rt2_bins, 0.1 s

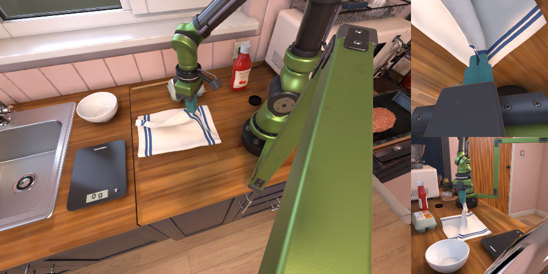R 254 90 125, 0 0 -100, 12 -99 0, 2. Camera 15 436 537, 28 -51 -81, -88 -47 0

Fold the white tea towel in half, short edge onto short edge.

0 132 114 119 128 129 118 251
